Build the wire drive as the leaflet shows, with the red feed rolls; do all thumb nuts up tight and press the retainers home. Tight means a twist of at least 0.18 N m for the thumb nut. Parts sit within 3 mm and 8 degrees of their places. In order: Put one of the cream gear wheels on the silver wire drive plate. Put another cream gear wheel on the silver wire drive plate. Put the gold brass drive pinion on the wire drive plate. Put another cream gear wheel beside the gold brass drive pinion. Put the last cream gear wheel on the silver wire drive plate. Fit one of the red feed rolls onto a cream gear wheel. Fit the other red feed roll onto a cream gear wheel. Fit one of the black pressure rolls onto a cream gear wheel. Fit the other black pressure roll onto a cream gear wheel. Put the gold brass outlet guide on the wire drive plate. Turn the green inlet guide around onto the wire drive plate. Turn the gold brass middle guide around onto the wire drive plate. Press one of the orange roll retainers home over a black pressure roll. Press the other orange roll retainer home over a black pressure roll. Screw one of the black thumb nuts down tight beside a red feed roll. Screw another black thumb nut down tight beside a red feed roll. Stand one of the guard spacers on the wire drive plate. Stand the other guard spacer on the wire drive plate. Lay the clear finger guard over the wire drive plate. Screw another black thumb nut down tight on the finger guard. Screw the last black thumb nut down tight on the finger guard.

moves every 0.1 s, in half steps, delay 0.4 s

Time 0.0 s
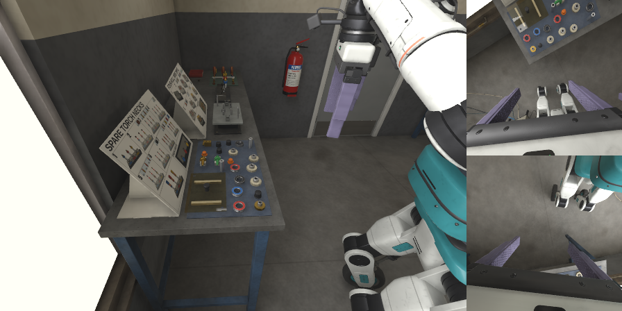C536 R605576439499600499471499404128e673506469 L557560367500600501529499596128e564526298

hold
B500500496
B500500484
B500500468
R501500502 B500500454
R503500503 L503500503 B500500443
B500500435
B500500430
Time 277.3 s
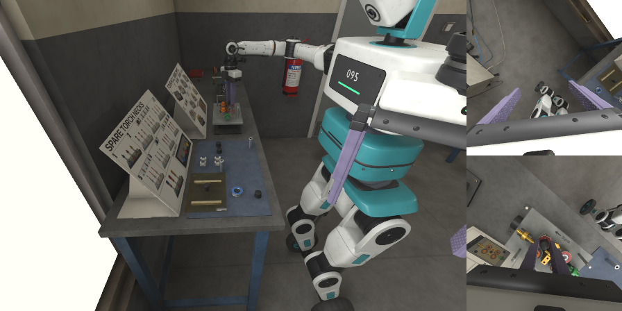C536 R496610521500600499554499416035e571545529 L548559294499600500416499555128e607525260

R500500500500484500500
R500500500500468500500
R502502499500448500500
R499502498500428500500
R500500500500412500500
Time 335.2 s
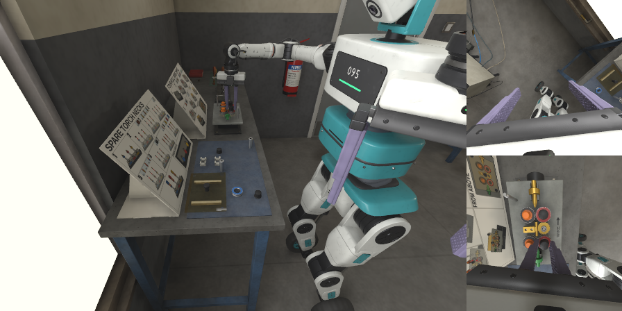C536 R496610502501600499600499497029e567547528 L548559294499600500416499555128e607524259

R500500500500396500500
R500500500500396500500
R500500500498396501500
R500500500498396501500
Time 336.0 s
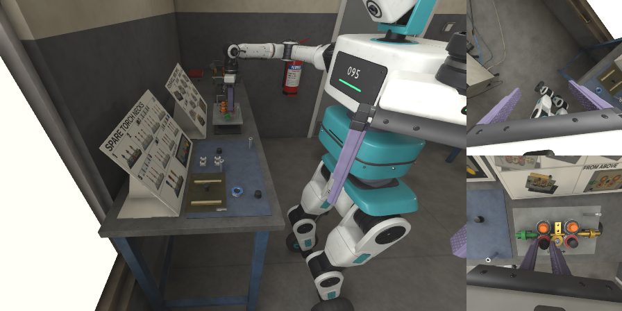C536 R497610502501600501503499600029e567548528 L548559294499600500416499555128e607524259

R500500500500396500500
R500500500500396500500
R500500500500396500500
R500500500500396500500e498492501
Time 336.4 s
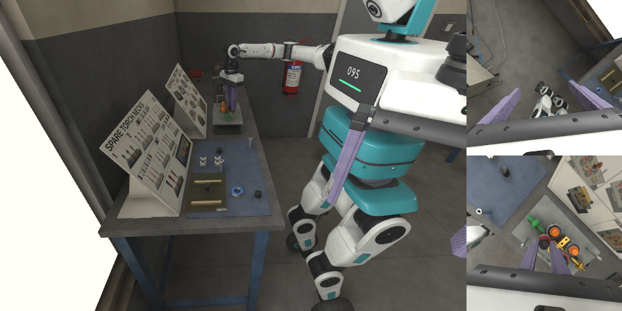C536 R497610502499600501431499572029e567548528 L548559294499600500416499555128e607524259

R500500500500396500500
R500500500500396500500
R502502499500394500500
R500500500500394500500
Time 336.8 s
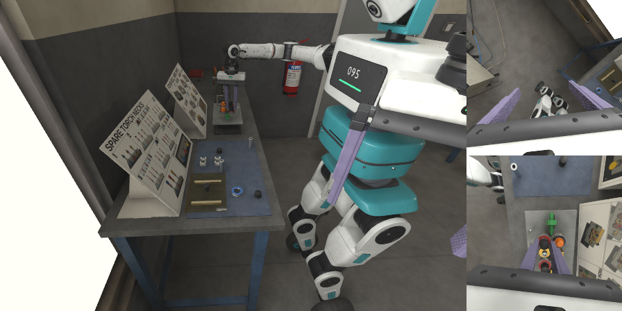C536 R497610502499600500400499502029e567548528 L548559294499600500416499555128e607524259

R501498502500398500500
R500500500500412500500
R500500500502426499500
R500500500502444499500
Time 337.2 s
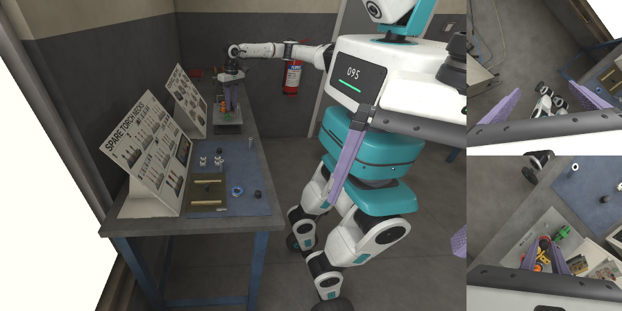C536 R497610502499600499428498430029e567547528 L548559294499600500416499555128e607524259

R500500500500462500500
R500502500500482500500
R500500500500494500500
hold
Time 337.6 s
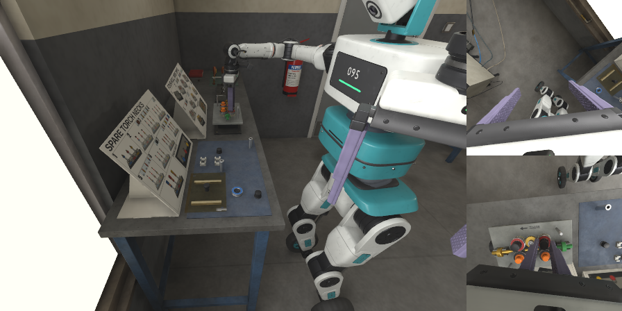C536 R497610502500600499487499401029e567547528 L548559294499600500416499555128e607524259

R498500501500502500492
hold
R500500500500500500500
R502500499500500500492
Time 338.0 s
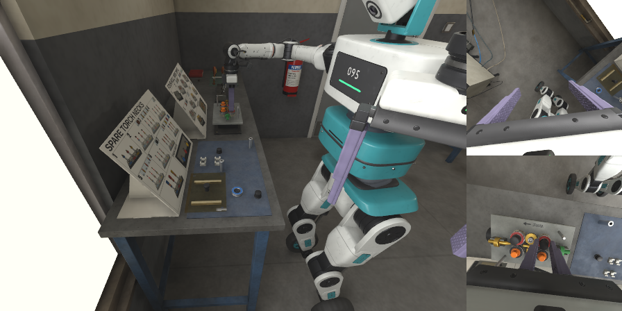C536 R497610502500600499506499400029e567547528 L548559294499600500416499555128e607524259

hold
R501500502500500500492
hold
hold
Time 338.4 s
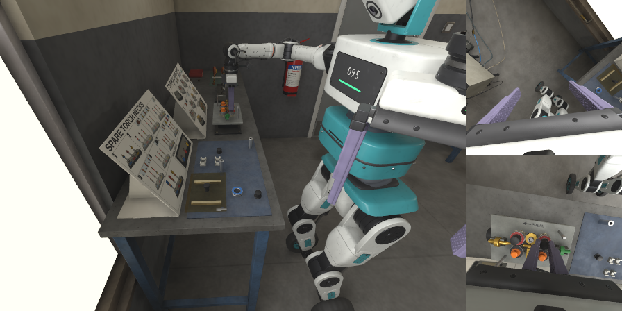C536 R497610502500600499505499400022e567547528 L548559294499600500416499555128e607524259

R500502500500516500500
R500502500500534500500
R500502500500554500500
R500502500500572500500
R500502500500588500500
R501502502500598500500
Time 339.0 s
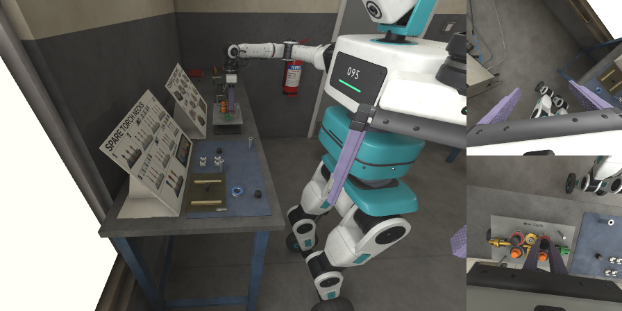C536 R497610502500600499500499400022e567547528 L548559294499600500416499555128e607524259

R501502502500602500500
R501502502500604500500
R500502500500606500500
R500502500500606500500
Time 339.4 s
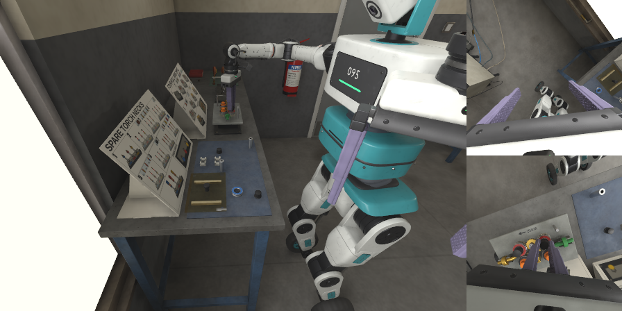C536 R497610502499600499451499413022e567548528 L548559294499600500416499555128e607524259

R500502500500604500500
R500500500500604500500e501492502
R500500500500604500500
R500502500500604500500
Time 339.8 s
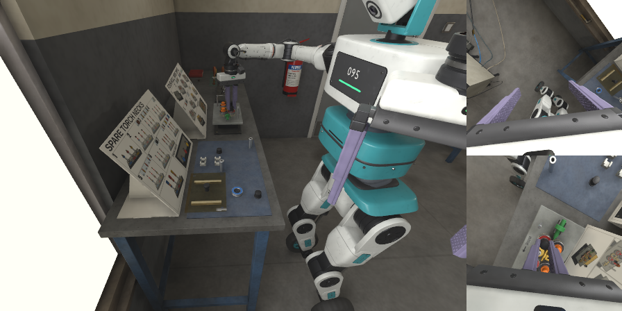C536 R497610502499600500404499473022e567548528 L548559294499600500416499555128e607524259

R500502500500606500500
R500502500500606500500
R500500500500604500500
R500500500500604500500
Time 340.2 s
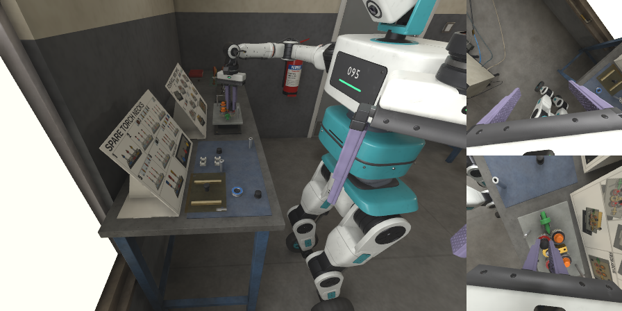C536 R497610502499600501413499549022e567547528 L548559294499600500416499555128e607524259

R500500500500604500500
R500500500500604500500
R500500500500606500500
R498500501500606500500
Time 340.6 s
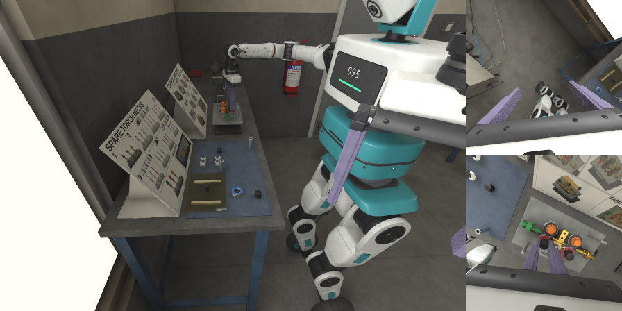C536 R497610502500600501473499596022e567547528 L548559294499600500416499555128e607524259

R498500501500604500500
R498500501500604500500
R498500501500604500500
R498500501500606500500
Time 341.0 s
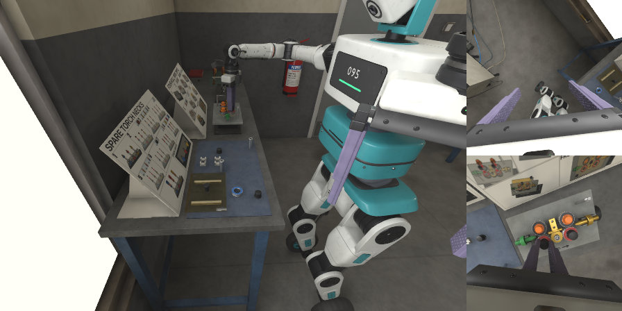C536 R497611502501600501550499587022e567547528 L548559294499600500416499555128e607524259

R498500501500606500500
R498500501500602500500
R498500501500590500500
R498500501500574500500e501494502
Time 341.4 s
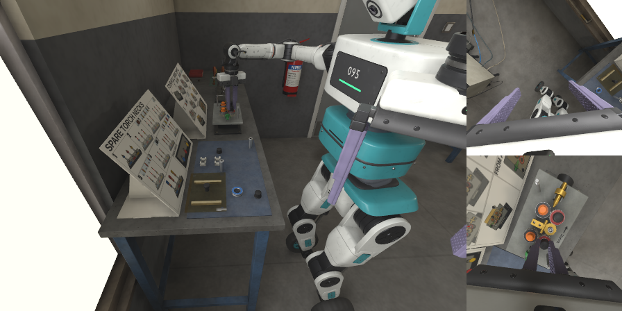C536 R496611502501600500596499526022e567548528 L548559294499600500416499555128e607524259

R500500500500556500500
R500500500500538500500
R500500500500520500500
hold
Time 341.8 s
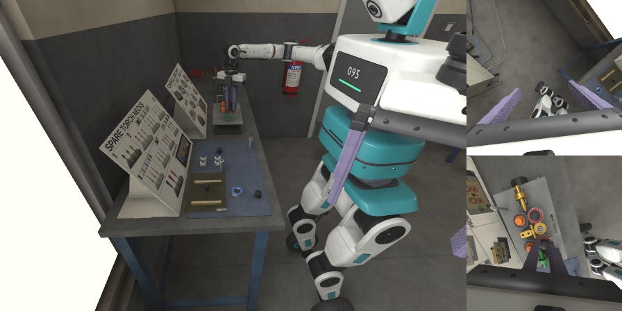C536 R496611502501600499589499454022e567548528 L548559294499600500416499555128e607524259

hold
hold
R500498500500500500514
R500498500500500500507
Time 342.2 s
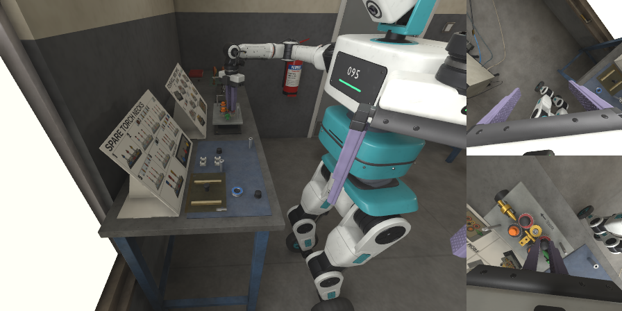C536 R496611502500600499571499429022e567547528 L548559294499600500416499555128e607524259

hold
R500500500
hold
hold
R500500500499496498500
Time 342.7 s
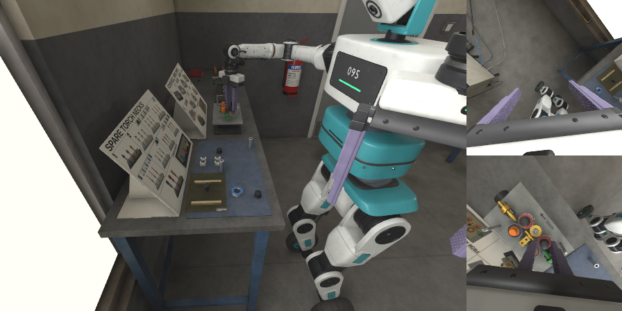C536 R496610502500600499570499429036e567548528 L548559294499600500416499555128e607524259

R500500500499484498500
R500500500500468500500
R500500500501446502500
R500500500500428500500
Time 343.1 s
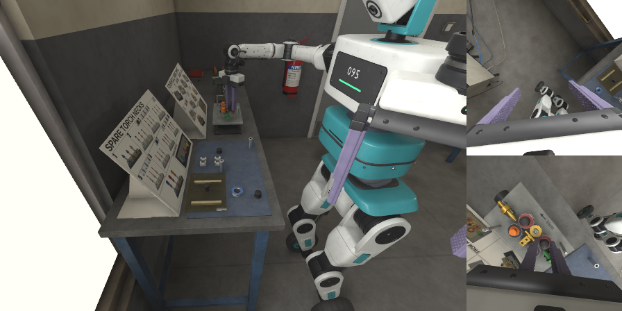C536 R496610502501600499571499429029e567547528 L548559294499600500416499555128e607524259

R500500500500412500500
R500502500500402500500
R500500500500396500500
R502500499500396500500
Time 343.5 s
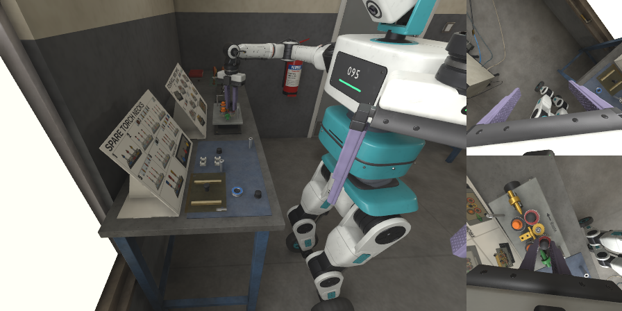C536 R496610502501600500589499454029e567548528 L548559294499600500416499555128e607524259

R502500499500396500500
R500500500500396500500
R498500501500396500500
R500500500500396500500
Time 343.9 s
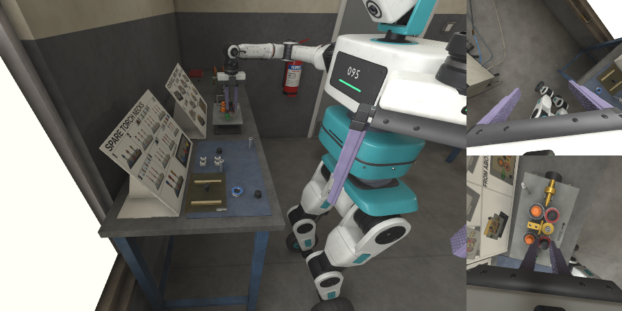C536 R496611502502600500596498526029e567548528 L548559294499600500416499555128e607524259

R500500500500394500500
R500500500500394500500
R500500500500396500500
R500500500500396500500
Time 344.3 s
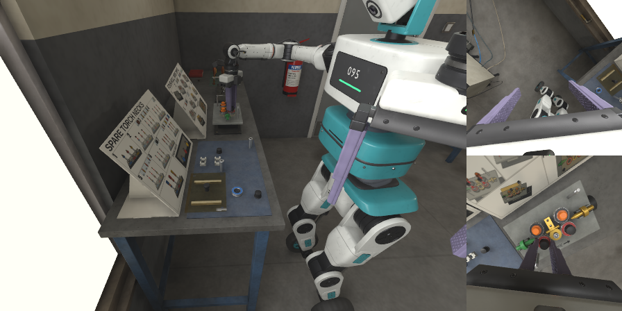C536 R496611502501600501550498587029e567548528 L548559294499600500416499555128e607524259

R500500500500396500500e501492502
R500500500499396498500
R500498500499396498500
R500500500500396500500
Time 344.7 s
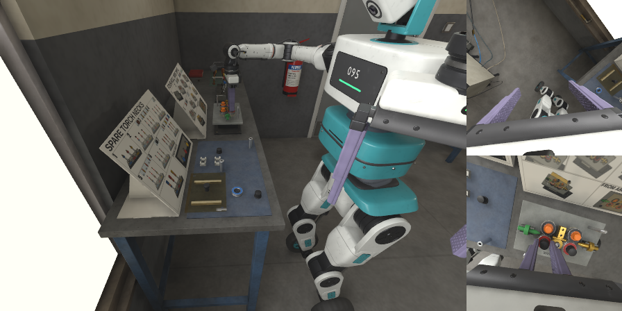C536 R497611502500600502473498596029e567548528 L548559294499600500416499555128e607524259

R500500500500394500500
R500500500500394500500
R500500500500396500500
R501500502500396500500
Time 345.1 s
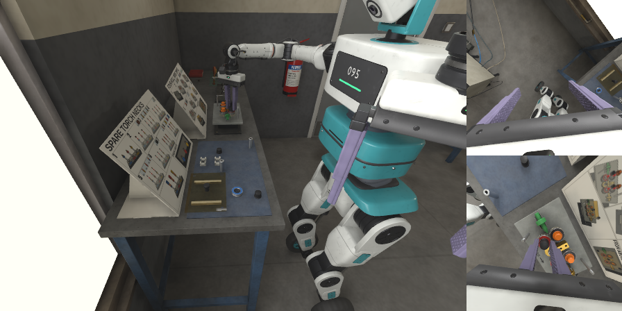C536 R497610502499600501413499549029e567547528 L548559294499600500416499555128e607524259

R501500502500396500500
R500500500500396500500
R500500500500396500500
R500500500500398500500
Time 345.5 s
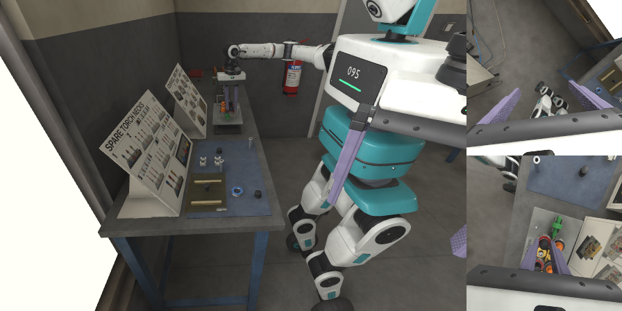C536 R497610502499600500404499473029e567547528 L548559294499600500416499555128e607524259

R498500501500410500500
R498500501500426500500
R499500498500444500500
R500500497502462499500
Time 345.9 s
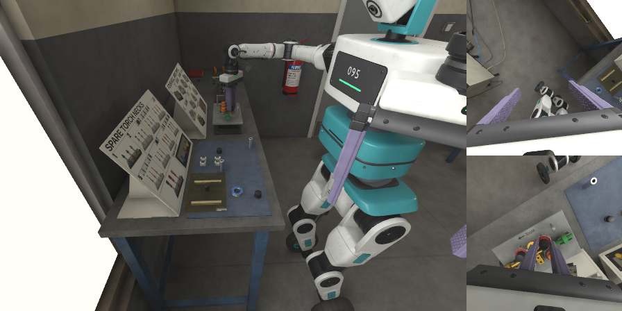C536 R497610502499600499451498413029e567547528 L548559294499600500416499555128e607524259

R500500500502480499500
hold
hold
R500500500498502501492
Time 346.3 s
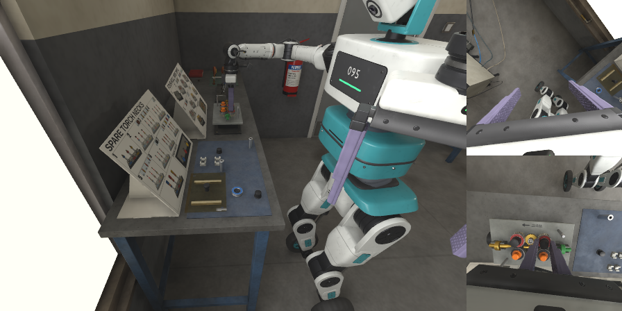C536 R497610502500600498500498400029e567548528 L548559294499600500416499555128e607524259

hold
R500500500500500500500
hold
R500500500500500500492
